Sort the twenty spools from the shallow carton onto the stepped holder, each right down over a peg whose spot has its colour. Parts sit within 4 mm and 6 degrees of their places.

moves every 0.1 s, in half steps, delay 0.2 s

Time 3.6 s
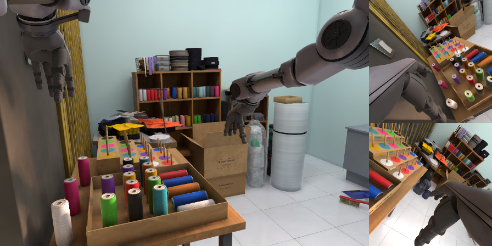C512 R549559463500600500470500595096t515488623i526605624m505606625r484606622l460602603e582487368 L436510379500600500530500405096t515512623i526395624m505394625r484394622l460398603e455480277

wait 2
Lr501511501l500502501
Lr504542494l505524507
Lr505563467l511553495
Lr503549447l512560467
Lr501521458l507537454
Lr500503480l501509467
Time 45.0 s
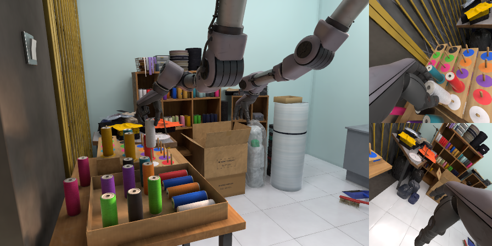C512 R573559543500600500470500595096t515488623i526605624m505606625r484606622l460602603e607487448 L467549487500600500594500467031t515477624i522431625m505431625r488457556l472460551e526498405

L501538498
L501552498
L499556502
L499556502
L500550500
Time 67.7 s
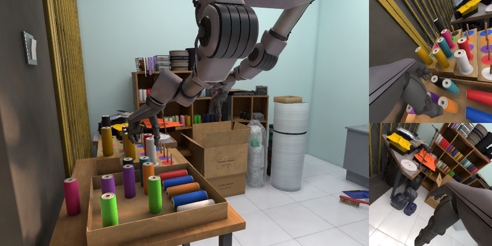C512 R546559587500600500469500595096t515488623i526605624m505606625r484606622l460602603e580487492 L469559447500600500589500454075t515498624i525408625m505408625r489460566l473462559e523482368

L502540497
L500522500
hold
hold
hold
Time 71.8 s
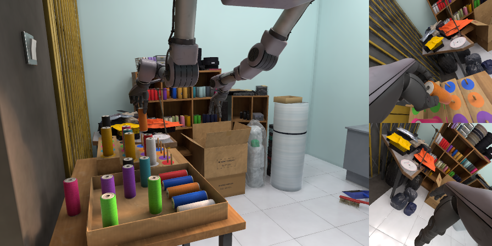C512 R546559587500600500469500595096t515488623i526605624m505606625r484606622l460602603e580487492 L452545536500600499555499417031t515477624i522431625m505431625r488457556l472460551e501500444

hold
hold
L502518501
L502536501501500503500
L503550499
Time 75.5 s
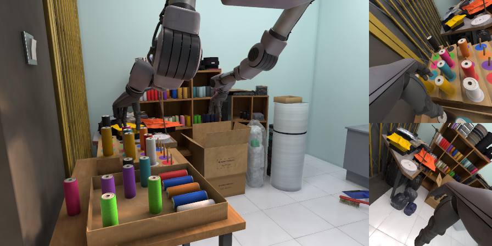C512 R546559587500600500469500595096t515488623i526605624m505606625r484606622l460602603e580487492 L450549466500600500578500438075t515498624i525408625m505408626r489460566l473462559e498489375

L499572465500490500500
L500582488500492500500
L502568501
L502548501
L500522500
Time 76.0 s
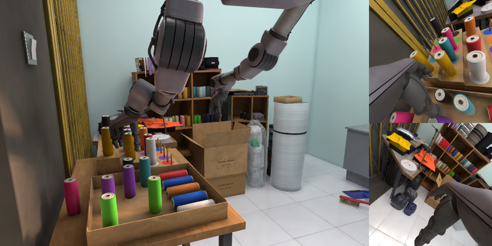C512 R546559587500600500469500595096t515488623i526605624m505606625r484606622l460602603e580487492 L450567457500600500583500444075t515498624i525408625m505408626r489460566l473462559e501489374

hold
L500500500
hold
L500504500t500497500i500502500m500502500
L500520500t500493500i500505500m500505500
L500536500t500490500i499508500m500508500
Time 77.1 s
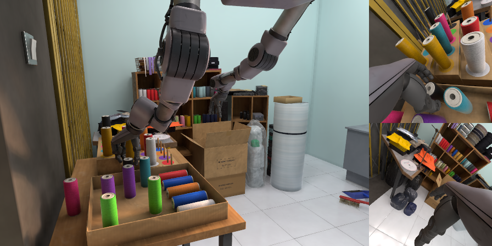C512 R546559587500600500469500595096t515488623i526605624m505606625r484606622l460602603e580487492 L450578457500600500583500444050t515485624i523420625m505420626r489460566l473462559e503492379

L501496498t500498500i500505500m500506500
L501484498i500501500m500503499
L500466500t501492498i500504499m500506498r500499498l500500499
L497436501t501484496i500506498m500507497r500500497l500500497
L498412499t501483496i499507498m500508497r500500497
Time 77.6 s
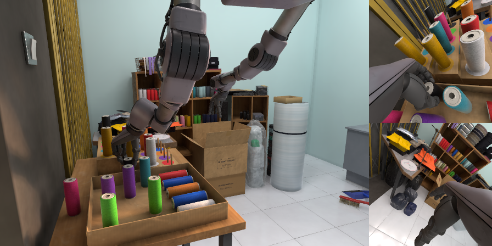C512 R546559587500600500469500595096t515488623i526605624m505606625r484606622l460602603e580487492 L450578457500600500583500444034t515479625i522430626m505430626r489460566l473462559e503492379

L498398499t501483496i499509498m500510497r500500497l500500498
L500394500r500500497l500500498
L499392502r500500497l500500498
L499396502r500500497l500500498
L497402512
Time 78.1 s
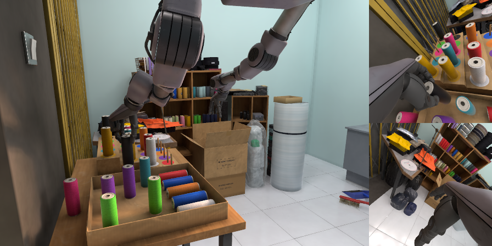C512 R546559587500600500469500595096t515488623i526605624m505606625r484606622l460602603e580487492 L450554457500600500583501444031t515477624i522432625m505430626r489460561l473462556e498485369

L494414527r500499498l500499498
L485434554
L478450578
L475470594r500499498l500499498
L474486601
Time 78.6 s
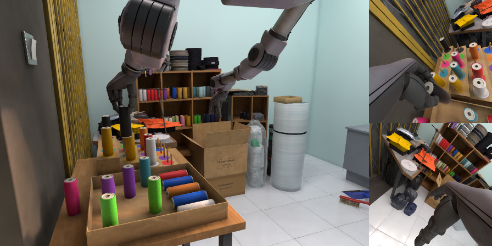C512 R546559587500600500469500595096t515488623i526605624m505606625r484606622l460602603e580487492 L448530463500600500583500444031t515477624i522432625m505430626r488459558l473461553e486482368

L474496605
L473500602
L472504604
L472508604
L473510602
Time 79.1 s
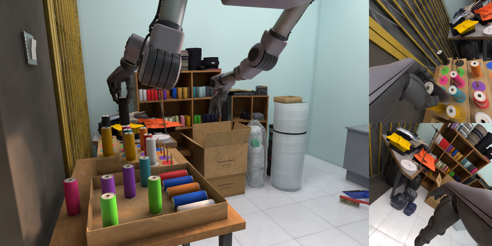C512 R546559587500600500469500595096t515488623i526605624m505606625r484606622l460602603e580487492 L440526493500600500582500443031t515477624i522432625m505430626r488458556l472460551e488500408

L474508601
L473508602
L473510602502498501500
L474514601
L473522598
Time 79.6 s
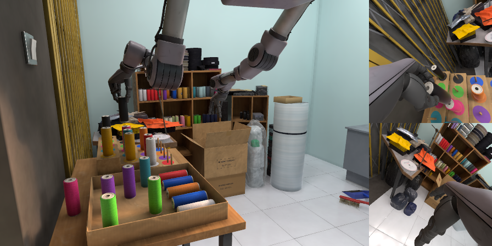C512 R546559587500600500469500595096t515488623i526605624m505606625r484606622l460602603e580487492 L433528519500600500582499443031t515477624i522432625m505430626r488458556l472460551e488500434

L477536588
L481548572
L488548541
L494538518
L498524503
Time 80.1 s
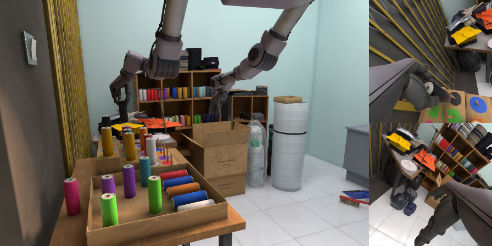C512 R546559587500600500469500595096t515488623i526605624m505606625r484606622l460602603e580487492 L427536544501600500583499444031t515477624i522432625m505430626r488458556l472460551e486492459

hold
hold
hold
hold
hold
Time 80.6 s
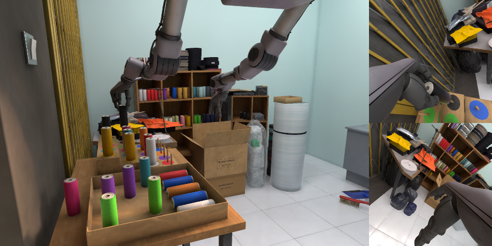C512 R546559587500600500469500595096t515488623i526605624m505606625r484606622l460602603e580487492 L426541546500600500583500444031t515477624i522432625m505430626r488458556l472460551e486490461

L502518501
L503536502499500502500
L503552502
L499558502
L498558499
L500552500
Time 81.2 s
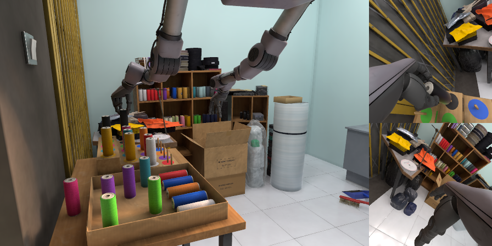C512 R546559587500600500469500595096t515488623i526605624m505606625r484606622l460602603e580487492 L426550546499600500583500444031t515477624i522432625m505430626r488458556l472460551e487489463

L502540501
L500526500
L500512500
hold
hold
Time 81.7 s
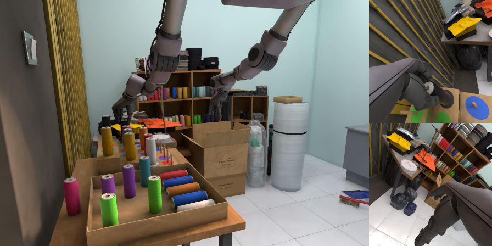C512 R546559587500600500469500595096t515488623i526605624m505606625r484606622l460602603e580487492 L426561546499600500583500444031t515477624i522432625m505430626r488458556l472460551e486488466

hold
L501502498t501491498i500504499m500505498r500499500
Lt501500500i500501500m500501500r500499500
L501500498t500501500i500499500m500499500r500501500
L500498500i500499500r500501500
L500486500t499500500i500499500m500499500
L500468500t500501500i500499500m500499500
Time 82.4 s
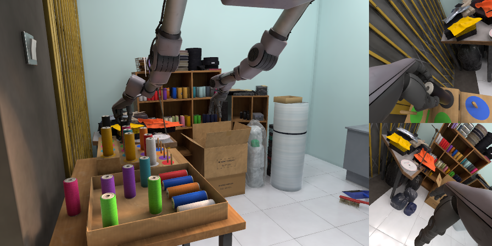C512 R546559587500600500469500595096t515488623i526605624m505606625r484606622l460602603e580487492 L426561546499600500583501444035t515479624i522431625m505429626r488458556l472460551e486488466

L501444494t500504500i500495500m500495500r500500501
L505424487t501508500i501491500m500492500r500501505l500501504
L517426463498496499500t500510500i501488500m500490499r500501505l501502505
L526442439498494499500t500511500i501488500m500490499r500501506l501502506
L535462419498492499500t500511500i501489500m500489500r500501505l500501505
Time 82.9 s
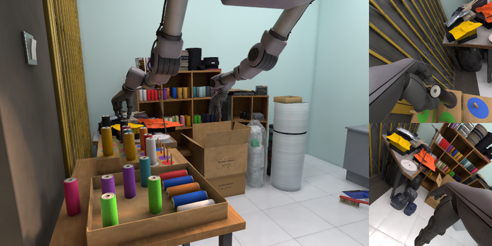C512 R546559587500600500469500595096t515488623i526605624m505606625r484606622l460602603e580487492 L427549545499600500583501444044t515483624i523425625m505424626r488459557l472461552e487491460

L538476406498490499500t500509500i501491500m500491500r500500504
L537490404498488499500t500505500r500500503
L537500401500488500500
L536504398500488500500
L533508399498488499500
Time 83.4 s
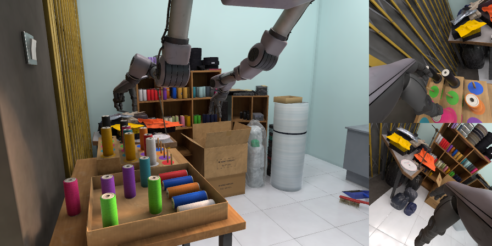C512 R546559587500600500469500595096t515488623i526605624m505606625r484606622l460602603e580487492 L436539524499600500587501451074t515498624i525409625m505409625r489460565l473463559e495500439

L529510399498488499500
L526512395498488499500
L522510395498488499500
L515508395498488499500
L510508395500488500500
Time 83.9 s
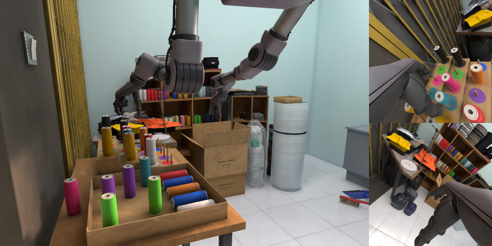C512 R546559587500600500469500595096t515488623i526605624m505606625r484606622l460602603e580487492 L445541496499600500592501461075t514499624i525408625m505408625r489460566l473463559e503503413

L507510396501488498500
L504510394501488498500
L498508395498488499500
L494508395498488499500
L490510397500488500500
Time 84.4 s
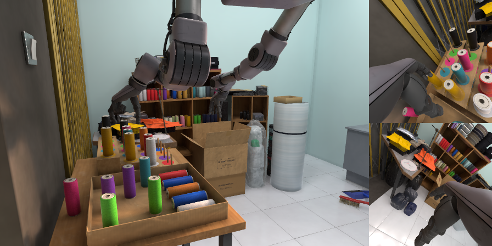C512 R546559587500600500469500595096t515488623i526605624m505606625r484606622l460602603e580487492 L448543467500600501596500472075t514499624i525408625m505408625r489460566l473463559e503495384

L489510396500488500500
L487512395500488500500
L483520398500488500500
L483530405500488500500
L486544420500490500500
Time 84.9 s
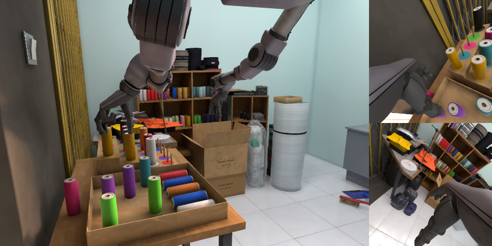C512 R546559587500600500469500595096t515488623i526605624m505606625r484606622l460602603e580487492 L446546438500600500599500483075t514499624i525408625m505408625r489460566l473463559e491474358

L490558441500492500500
L495574469500494500500
L499582490500496500500
L503570499
L500544500
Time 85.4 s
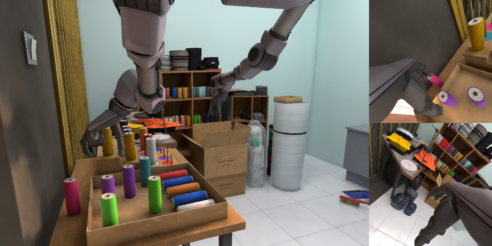C512 R546559587500600500469500595096t515488623i526605624m505606625r484606622l460602603e580487492 L442559420500600501600500492075t514499624i525408625m505408625r489460566l473463559e489466353

L498522499
hold
hold
hold
hold
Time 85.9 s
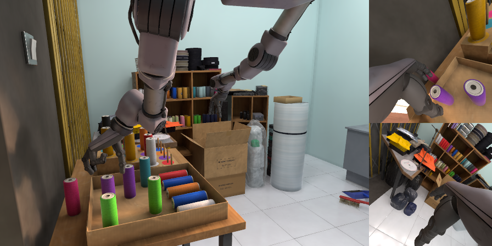C512 R546559587500600500469500595096t515488623i526605624m505606625r484606622l460602603e580487492 L443570420500600500600500493075t514499624i525408625m505408625r489460566l473463559e495474358

L500520500t501498500i500502500m500502500
L500540500t501495500i500505500m500505500
L501540503t500491500i499508500m500509500
L500532500t500490500i499510500m500510500
L500518500t500489500i499510500m500511500
L500506500t500489500i499511500m500511500
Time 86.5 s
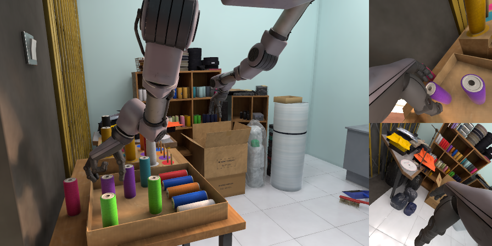C512 R546559587500600500469500595096t515488623i526605624m505606625r484606622l460602603e580487492 L443579420500600500600500493059t515490624i524417625m505417625r489460566l473463559e497479362

Lt500490500i499511500m500511500
L500498500t500491500m500507500
L500482500t500492500i500505500m500505500
L500464500t500499499i500502499m500502499
L498434499t501493498i500505499m500505498r500500498l500500499
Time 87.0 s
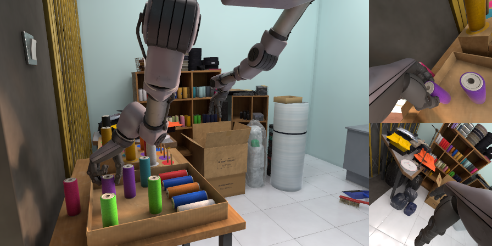C512 R546559587500600500469500595096t515488623i526605624m505606625r484606622l460602603e580487492 L443579420500600500600500493034t515479625i523430626m505429626r489460566l473463559e497479362

L500410500t501486496i499507498m500508497r500500497l500500497
L500398500t501483496i499507498r500500497
L500398504t501483496i499509498m500509497r500500497l500500498
L508404523r500500497l500500498
L515418546r500500497l500500498
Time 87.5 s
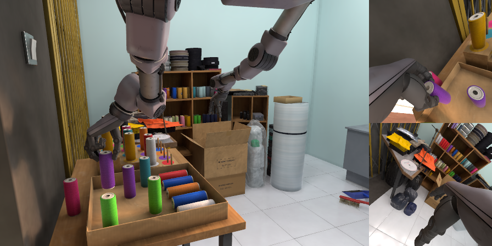C512 R546559587500600500469500595096t515488623i526605624m505606625r484606622l460602603e580487492 L443554420500600500600500493032t515477624i522431625m505430625r489460562l473463556e486462351

L523438571500504500500r500500497l500500498
L527454585498512499500
L530470587500524500500r500499497l500499498
L527482578500532500500
L523488571500536500500
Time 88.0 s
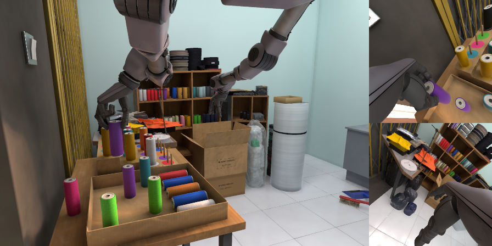C512 R546559587500600500469500595096t515488623i526605624m505606625r484606622l460602603e580487492 L448539436500600500599500486032t515477624i522432625m505430625r489460558l473463554e488467354

L522492566500538500500r500499499l500499499
L521494563500538500500
L521496563502536501500
L522496566503538499500r500499500l500499499
L523496564501538498500
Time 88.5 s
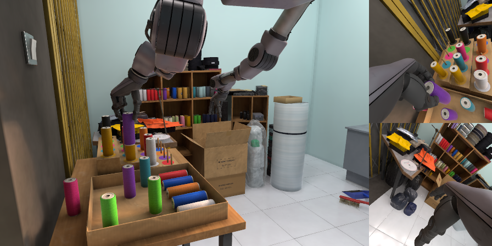C512 R546559587500600500469500595096t515488623i526605624m505606625r484606622l460602603e580487492 L454536455500600500588500453032t515477624i522432625m505430625r488458556l472461552e500481364

L522496566500538500500
L522496566500536500500
L521496563500536500500
L519496562500538500500
L521496563501538498500
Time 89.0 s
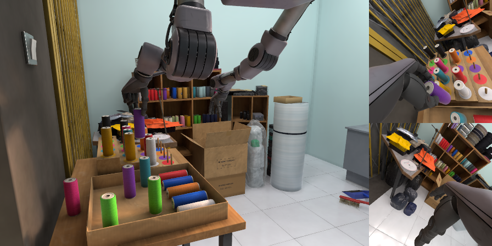C512 R546559587500600500469500595096t515488623i526605624m505606625r484606622l460602603e580487492 L460535473500600500567500426032t515477624i522432625m505430625r488457556l472460551e506491378

L522496566501538498500
L521496563500536500500
L521496563500536500500
L521496563500536500500
L522496566501538498500
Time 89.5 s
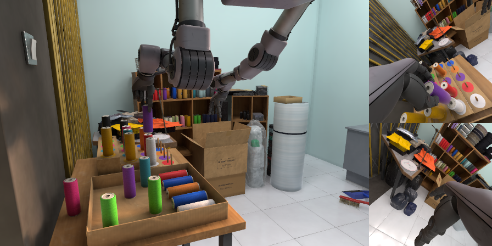C512 R546559587500600500469500595096t515488623i526605624m505606625r484606622l460602603e580487492 L466534491500600500536500407032t515477624i522432625m505430625r488457556l472460551e507499394

L522496566501538498500
L523498569500536500500
L526506580500530500500
L529514589501526498500
L527530581501516498500
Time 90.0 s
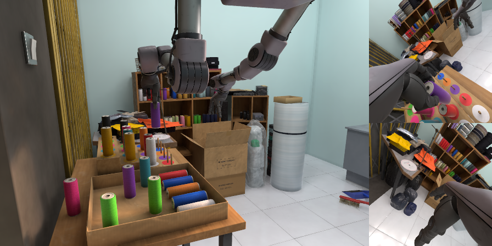C512 R546559587500600500469500595096t515488623i526605624m505606625r484606622l460602603e580487492 L472534510500600500502500400031t515477624i522432625m505430625r488457556l472460551e506503413

L520550560
L513572533
L503582511
L500570500502498501500
L499546497
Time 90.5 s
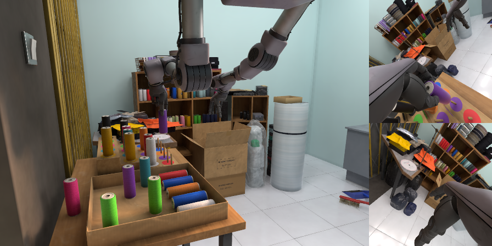C512 R546559587500600500469500595096t515488623i526605624m505606625r484606622l460602603e580487492 L477547526501600499492500400031t515477624i522432625m505430625r488457556l472460551e510502431

L499524497
hold
hold
hold
L501518498
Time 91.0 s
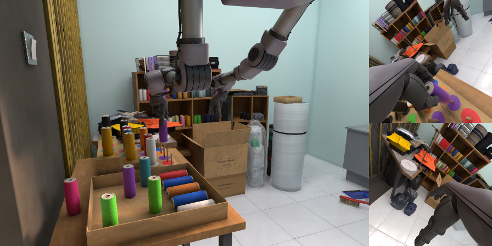C512 R546559587500600500469500595096t515488623i526605624m505606625r484606622l460602603e580487492 L477556526500600500493500400031t515477624i522432625m505430625r488457556l472460551e509502430

L503538499
L503552499
L500556500
L500556500t503484496
L500552500
L500540500
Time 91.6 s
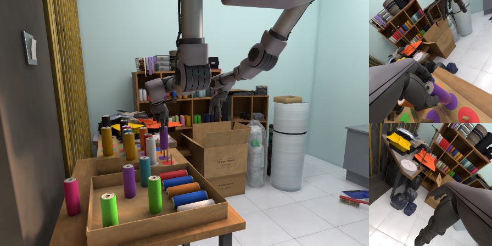C512 R546559587500600500469500595096t515488623i526605624m505606625r484606622l460602603e580487492 L477568526500600500493500400031t515477624i522432625m505430625r488457556l472460551e508502432

L500526500
L500512500
hold
hold
Lt500488498i500506499m500506499
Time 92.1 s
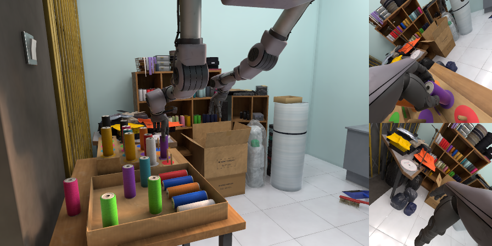C512 R546559587500600500469500595096t515488623i526605624m505606625r484606622l460602603e580487492 L477576526500600500493500400031t516478624i522432625m505431625r488457556l472460551e507502434

L500500500t500496500i500502500m500502500
Lt500501500i500499500m500500499
L500496500m500499500
L500486500i500499500m500499500
L500470500t501500500i500499500m500499500
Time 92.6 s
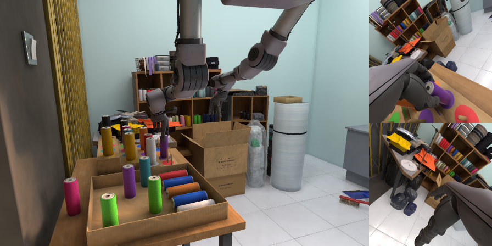C512 R546559587500600500469500595096t515488623i526605624m505606625r484606622l460602603e580487492 L477575526500600500493500400035t516480624i523430625m505429625r488457556l472460551e508502433

L498446492500492500500t500503500i500497500m500497500
L495428481500482500500t500507500i501492500m500493500r500501503l500501502
L493430464498472499500t499510500i501489500m500490500r500502506l501502505
L488444449498466499500t499511500i501488500m500489500r500502507l501502506
L484462435500464500500t499511500i501489500m500489500r500501505l500501505
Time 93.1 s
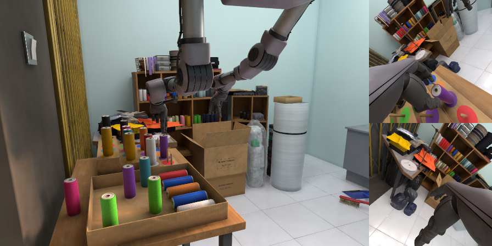C512 R546559587500600500469500595096t515488623i526605624m505606625r484606622l460602603e580487492 L477562523500600500502500400045t516484624i523424625m505424625r488458558l472461552e510503429

L482476427500464500500t500510500i501490500m500490500r500501504l500500504
L482486423500464500500t500506500
L480492423500466500500
L480494426500468500500
L480494426497470501500
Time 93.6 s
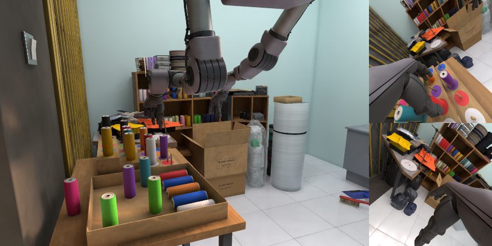C512 R546559587500600500469500595096t515488623i526605624m505606625r484606622l460602603e580487492 L473554504501600501535501406074t515498624i525409626m505409625r489460565l473462559e517502412

L486494441497478501500
L491496460500490500500
L495498481
hold
hold
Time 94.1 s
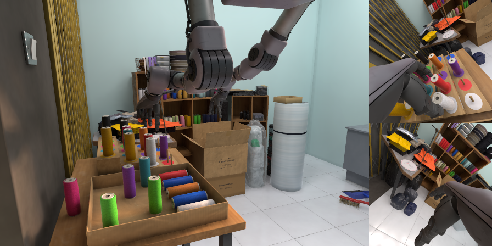C512 R546559587500600500469500595096t515488623i526605624m505606625r484606622l460602603e580487492 L469553489501600501553500415075t515499624i525409625m505409625r489460566l473462559e518499396

B500499501
B500493510
B501483527
B502473544
B503466555
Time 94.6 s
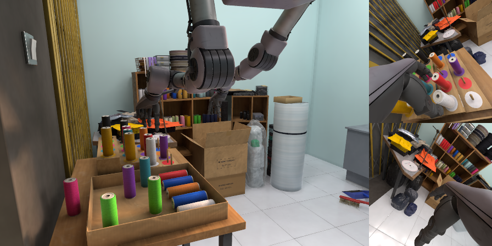C512 R544559587500600500467500595096t515488623i526605624m505606625r484606622l460602603e580487492 L469553487501600500554500416075t515499624i525409625m505409625r489460566l473462559e519498395

B504462560
B503464557
B502471546
B502482529
B501493512
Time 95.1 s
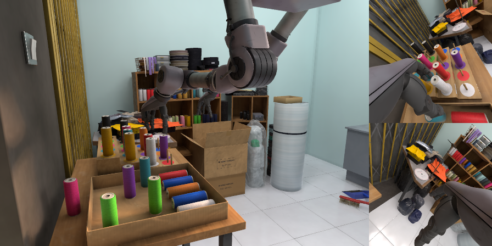C512 R530559589500600500449500586096t515488623i526605624m505606625r484606622l460602603e583487502 L476553475501600501570500429075t515499624i525409625m505409625r489460566l473462559e542498395

hold
hold
hold
hold
hold
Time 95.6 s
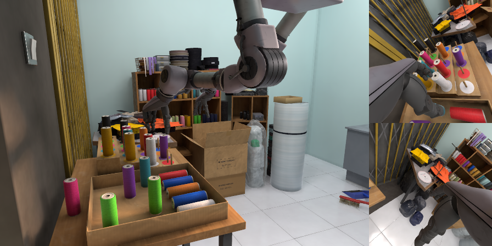C512 R527559588500600500446500584096t515488623i526605624m505606625r484606622l460602603e584487505 L477553473501600501573500431075t515499624i525409625m505409625r489460566l473462559e549498396

L499500497
L500504484500498500500
L500508468500494500500
L502512448500484500500
L500514436500474500500
L502516429500468500500
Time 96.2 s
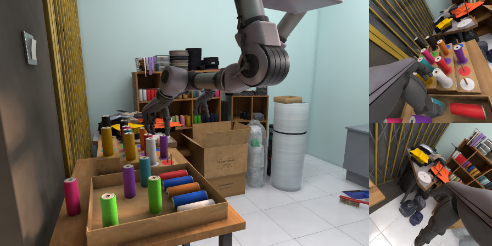C512 R527559588500600500446500584096t515488623i526605624m505606625r484606622l460602603e584487505 L477554468501600501575500434075t515499624i525409625m505409625r489460566l473462559e549497392

L500516433499466502500
L501516434499464502500
L500516436500464500500
L501516434500466500500
L501516434497466501500
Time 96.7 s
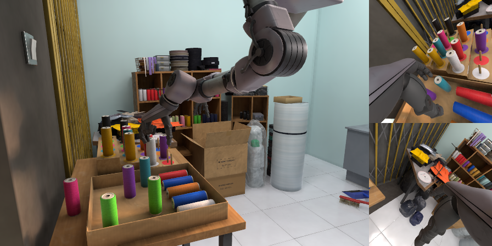C512 R527559588500600500446500584096t515488623i526605624m505606625r484606622l460602603e584487505 L478558449500600501592500461075t515499624i525409625m505409625r489460566l473462559e552492380

L501516434498464499500
L500516436500464500500
L501516431499464502500
L501518434499464502500
L500520433498466499500
